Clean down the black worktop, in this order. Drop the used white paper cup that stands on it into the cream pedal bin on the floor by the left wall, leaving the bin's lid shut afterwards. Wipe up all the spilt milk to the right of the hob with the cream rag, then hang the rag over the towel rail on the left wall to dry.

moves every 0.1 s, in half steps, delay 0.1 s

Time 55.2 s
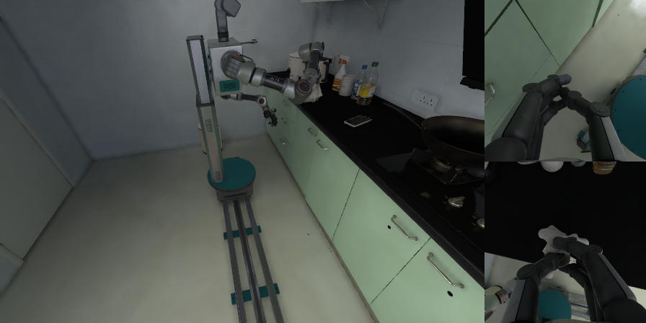C538 R618610609547584526545502411001t500492644i523491642m500510648r477493641e573599523 L556714651542587474430513430000t500499641i523500645m500489649r477500645e454650696

R435426487516496478500 Lt500495498i500502499m500514494r500502499
R437430485515496480500e503472461 Lt500500501i500498500m500511495r500498500
R449444489513498485500e504468468 Lt500503502i500496502m500510496r500496502
R463460492510498489500m500479491e502482482 Lt500501500i500497501m500511495r500497501
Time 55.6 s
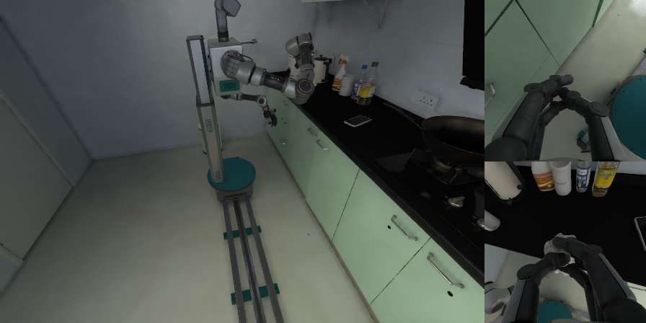C538 R604594606560572536548504412001t500492644i523490642m500510648r477493641e573595514 L556714651542587474430513430000t500499642i523502644m500489650r477502644e454650696

R480478496e501492496 Lt500498499i500499500m500512495r500499500
Lt500496498i500501499m500513494r500501499
Lt500490495i500505498m500517493r500505498
Lt500489494i500505498m500517492r500505498
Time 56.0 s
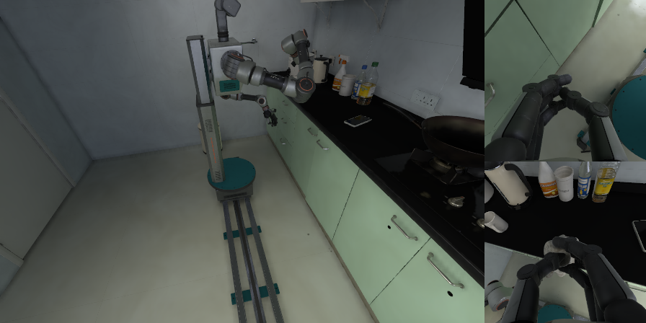C538 R601590605562568539549505413001t500492644i523490642m500510648r477492641e573593512 L556714651542587474430513430000t500499641i523501644m500489649r477501644e454650696

Lt500493496i500503499m500516493r500503499
Lt500501501i500497502m500512495r500497502
Lt500502501i500495502m500512495r500495502
Lm500511495
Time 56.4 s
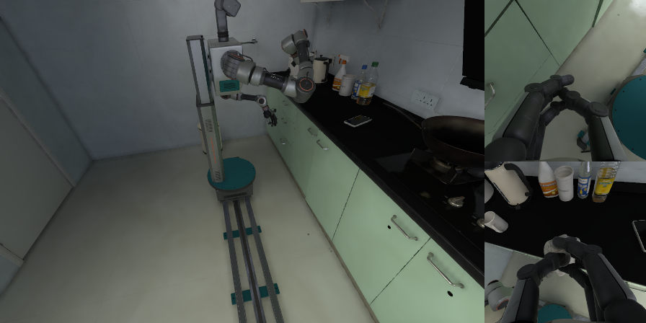C538 R601590605562568539549505413001t500492644i523490642m500510648r477492641e573593512 L556714651542587474430513430000t500499641i523502644m500489650r477502644e454650696

Lm500512495r500498500
Lt500492496i500503498m500516493r500504498
Lt500488493i500506497m500518492r500506497 B500498500
Li500506497 B500495500
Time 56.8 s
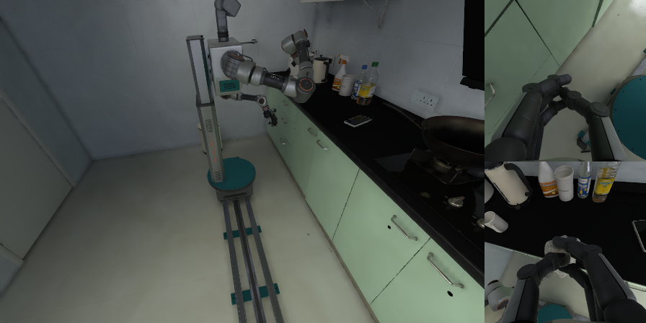C538 R601590605562568539549505413001t500492644i523490642m500510648r477492641e573593512 L556714651542587474430513430000t500498641i523501644m500489649r477502644e454650696

Lt500493496i500502499m500516493r500501499 B500490500
Lt500496498i500498501m500515494r500498501 B500486500
Li500498501r500498501 B500483500
Lt500494497i500499501m500516493r500499501 B500479500
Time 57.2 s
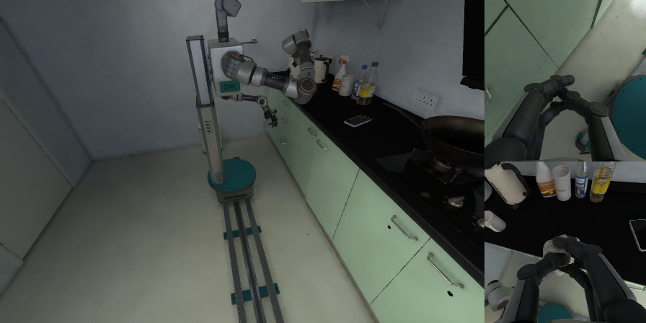C538 R601590601562568539549505413001t500492644i523490642m500510648r477492641e574593508 L557714647542587474430513430000t500497640i523504643m500489650r477504643e455650692

Lt500495497 B500475501
Lt500496498i500499501m500515494 B500472501
Lt500497499m500514494r500499501 B501469500
Lt500498499i500499501 B501465500
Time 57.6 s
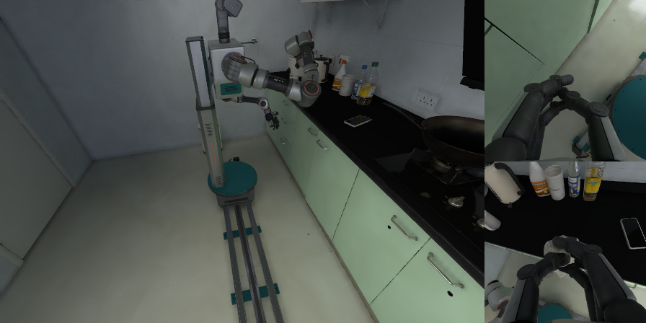C538 R603590589562568539549505413001t500492644i523490642m500510648r477492641e576593497 L559714635542587474430513430000t500497641i523503644m500489650r477503643e457650681

Lt500499500i500498501m500513495r500498501 B500461500
Lt500500501i500497501m500512495r500498501 B500458501
Lt500501501r500497501 B500455501
Lr500498500 B501452500
